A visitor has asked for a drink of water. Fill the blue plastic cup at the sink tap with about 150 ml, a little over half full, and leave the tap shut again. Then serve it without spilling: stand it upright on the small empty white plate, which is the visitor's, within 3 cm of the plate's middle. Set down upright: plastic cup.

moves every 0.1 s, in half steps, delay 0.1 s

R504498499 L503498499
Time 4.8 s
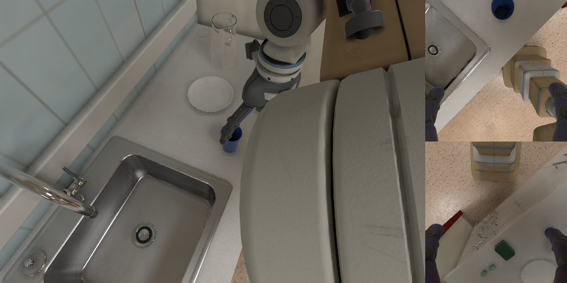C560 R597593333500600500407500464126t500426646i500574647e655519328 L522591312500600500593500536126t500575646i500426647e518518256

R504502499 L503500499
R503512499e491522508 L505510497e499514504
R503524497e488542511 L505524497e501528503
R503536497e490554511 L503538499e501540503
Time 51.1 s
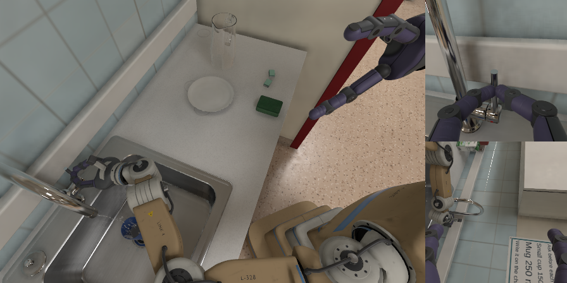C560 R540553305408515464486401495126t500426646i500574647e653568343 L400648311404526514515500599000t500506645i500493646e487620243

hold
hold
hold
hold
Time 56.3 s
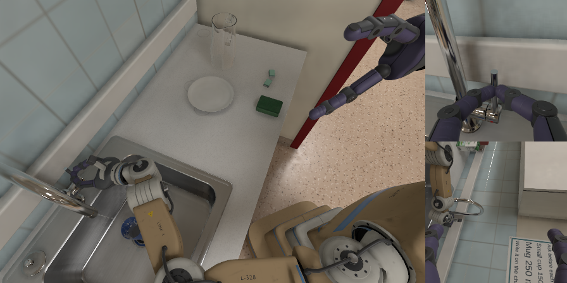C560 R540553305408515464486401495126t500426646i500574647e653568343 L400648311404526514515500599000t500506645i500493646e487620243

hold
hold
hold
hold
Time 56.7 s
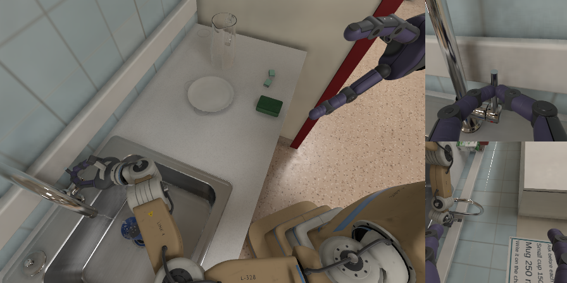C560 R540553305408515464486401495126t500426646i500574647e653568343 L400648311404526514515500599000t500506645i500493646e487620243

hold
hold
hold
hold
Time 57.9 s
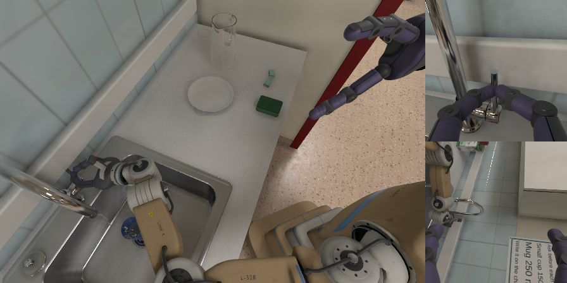C560 R540553305408515464486401495126t500426646i500574647e653568343 L400648311404526514515500599000t500506645i500493646e487620243

hold
hold
hold
hold
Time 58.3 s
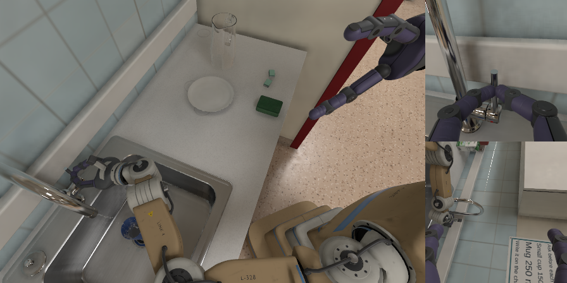C560 R540553305408515464486401495126t500426646i500574647e653568343 L400648311404526514515500599000t500506645i500493646e487620243

hold
hold
hold
hold
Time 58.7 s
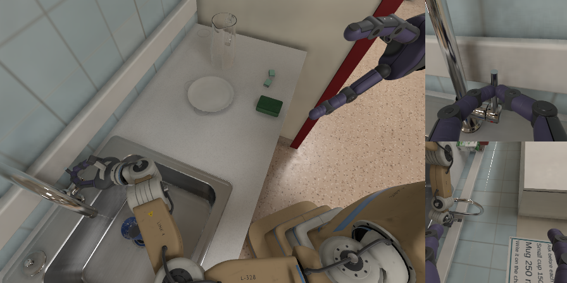C560 R540553305408515464486401495126t500426646i500574647e653568343 L400648311404526514515500599000t500506645i500493646e487620243

hold
hold
hold
hold
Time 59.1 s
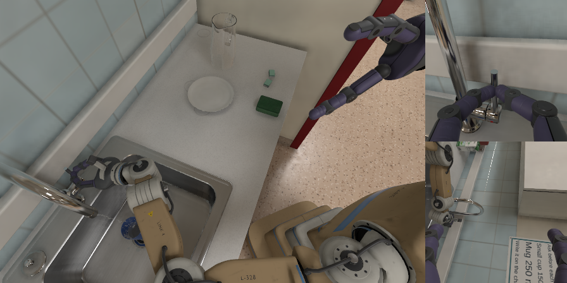C560 R540553305408515464486401495126t500426646i500574647e653568343 L400648311404526514515500599000t500506645i500493646e487620243

hold
hold
hold
hold
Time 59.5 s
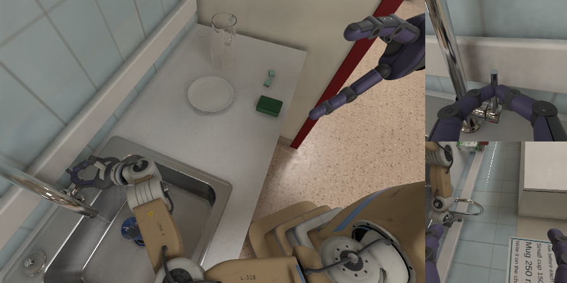C560 R540553305408515464486401495126t500426646i500574647e653568343 L400648311404526514515500599000t500506645i500493646e487620243

hold
hold
hold
hold
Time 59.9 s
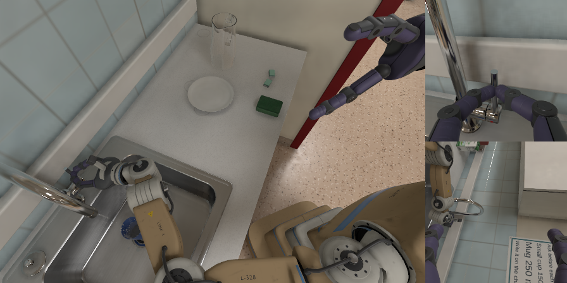C560 R540553305408515464486401495126t500426646i500574647e653568343 L400648311404526514515500599000t500506645i500493646e487620243

hold
hold
hold
hold
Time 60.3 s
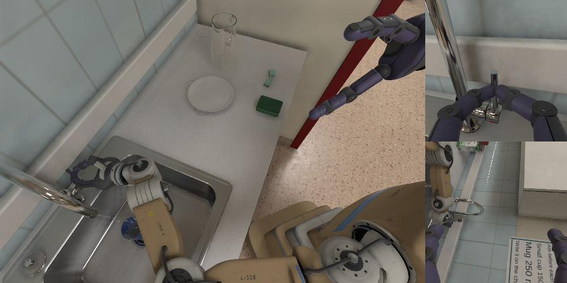C560 R540553305408515464486401495126t500426646i500574647e653568343 L400648311404526514515500599000t500506645i500493646e487620243

hold
hold
hold
hold
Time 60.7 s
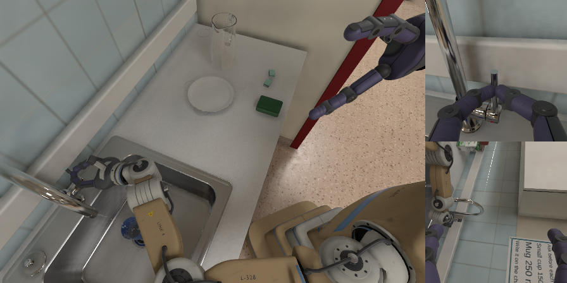C560 R540553305408515464486401495126t500426646i500574647e653568343 L400648311404526514515500599000t500506645i500493646e487620243

hold
hold
hold
hold
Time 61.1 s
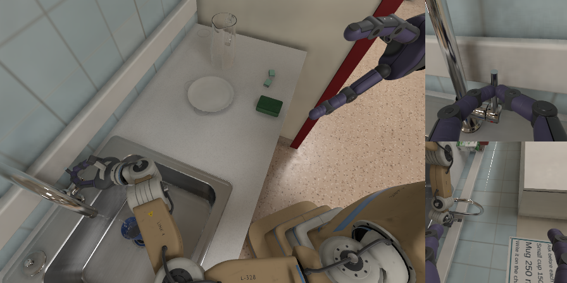C560 R540553305408515464486401495126t500426646i500574647e653568343 L400648311404526514515500599000t500506645i500493646e487620243

hold
hold
hold
hold
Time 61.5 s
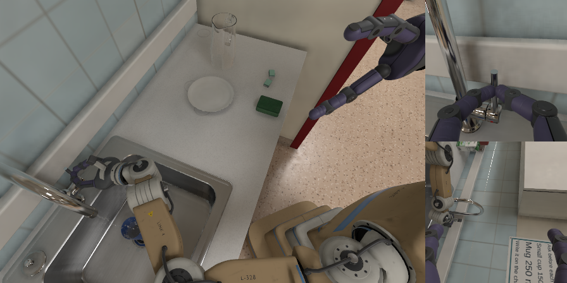C560 R540553305408515464486401495126t500426646i500574647e653568343 L400648311404526514515500599000t500506645i500493646e487620243

hold
hold
hold
hold
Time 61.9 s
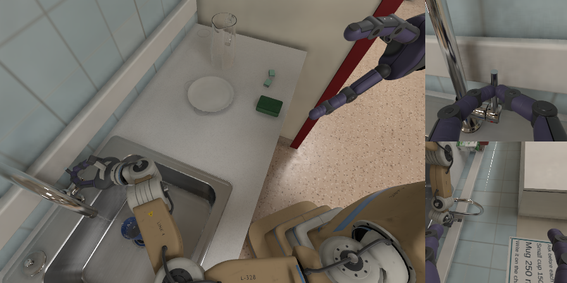C560 R540553305408515464486401495126t500426646i500574647e653568343 L400648311404526514515500599000t500506645i500493646e487620243

hold
hold
hold
hold
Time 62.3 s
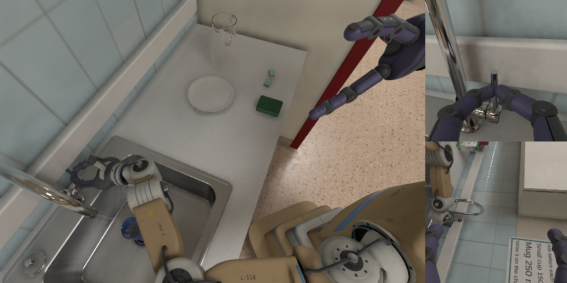C560 R540553305408515464486401495126t500426646i500574647e653568343 L400648311404526514515500599000t500506645i500493646e487620243

hold
hold
hold
hold
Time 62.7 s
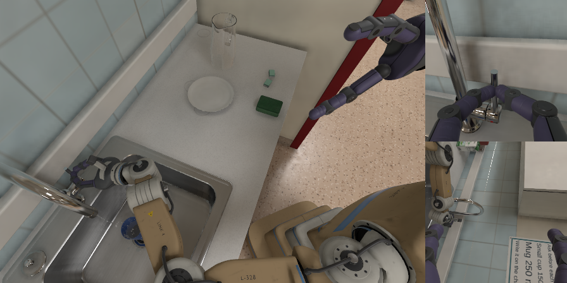C560 R540553305408515464486401495126t500426646i500574647e653568343 L400648311404526514515500599000t500506645i500493646e487620243

hold
hold
L503496499
L498496499
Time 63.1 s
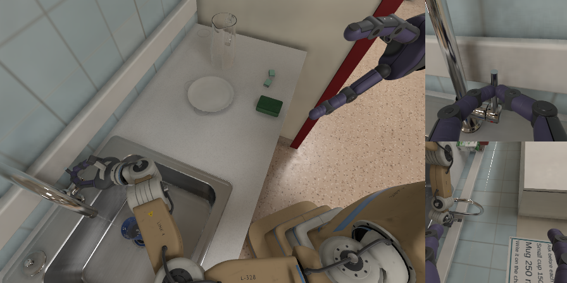C560 R540553305408515464486401495126t500426646i500574647e653568343 L400648311404526514515500599000t500506645i500493646e487620243

L494496500
L494496500
L494496500
L495496503
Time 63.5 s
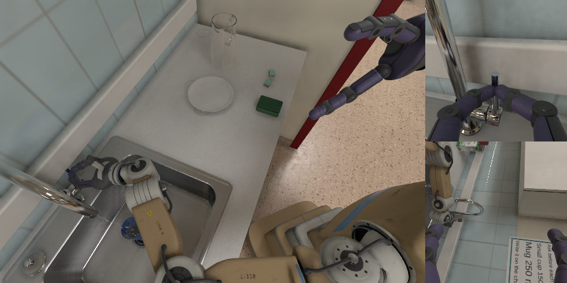C560 R540553305408515464486401495126t500426646i500574647e653568343 L399648311404526514515500599000t500506645i500492646e487620244

L497496503t500494498i500509496
L497496503t500495499i500509497
L497496503
L497496503t500495498i500510496
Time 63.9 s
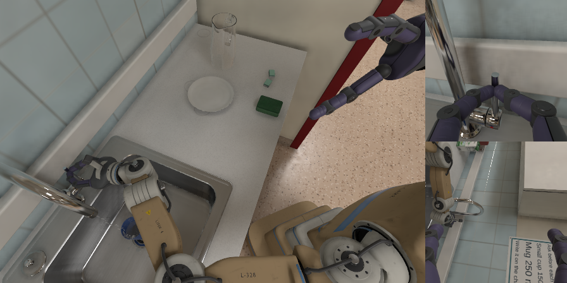C560 R540553305408515464486401495126t500426646i500574647e653568343 L398648312404526514515500599000t500505645i500492646e487621245

Li500510496
L499496502
L499498502i500511496
hold
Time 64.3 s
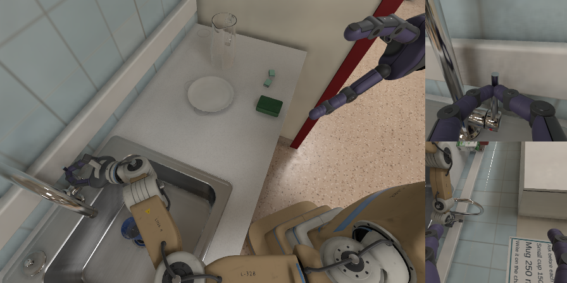C560 R540553305408515464486401495126t500426646i500574647e653568343 L397648312404526514515500599000t500504645i500491647e487621246

hold
L499496502
hold
hold
